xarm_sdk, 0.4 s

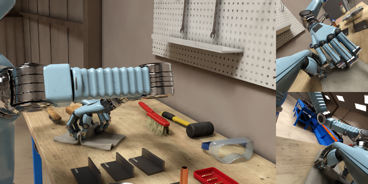R 479 -69 34, 0 0 -100, -1 100 0, 4, tips 15 79 126, 24 99 127, 6 100 127, -11 95 123, -28 97 106. L 580 -78 31, 0 0 -100, -1 100 0, 4, tips 16 -77 127, 25 -97 127, 7 -98 128, -11 -90 122, -27 -93 106. Camera -568 -681 498, 91 34 -24, 36 -93 2
right.set_servo_cartesian([479.2, -69.0, 34.0, -179.8, 0.0, -179.7])
right.set_gripper_position(33)
right.move_thumb(14.9, 78.6, 126.4)
right.move_index(24.4, 98.9, 126.7)
right.move_middle(5.8, 99.7, 126.8)
right.move_ring(-11.1, 95.1, 122.7)
right.move_little(-27.9, 97.3, 106.1)
left.set_servo_cartesian([580.5, -78.3, 31.3, 179.9, 0.1, -179.3])
left.set_gripper_position(32)
left.move_thumb(16.0, -77.0, 127.0)
left.move_index(24.7, -97.1, 127.3)
left.move_middle(6.5, -98.2, 127.6)
left.move_ring(-11.1, -90.0, 122.5)
left.move_little(-27.3, -92.9, 106.2)

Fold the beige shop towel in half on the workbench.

right.set_servo_cartesian([476.2, -57.1, 105.5, -179.9, -0.1, -179.7])
right.set_gripper_position(0)
right.move_thumb(17.5, 97.3, 119.0)
right.move_index(23.1, 88.8, 124.3)
right.move_middle(5.7, 93.2, 125.5)
right.move_ring(-11.0, 93.9, 122.4)
right.move_little(-27.9, 97.5, 106.1)
left.set_servo_cartesian([577.6, -65.5, 103.0, 179.7, -0.3, -179.3])
left.set_gripper_position(0)
left.move_thumb(18.2, -96.6, 119.0)
left.move_index(22.4, -83.8, 123.2)
left.move_middle(6.0, -89.1, 124.5)
left.move_ring(-11.1, -89.6, 122.4)
left.move_little(-27.2, -92.8, 106.2)
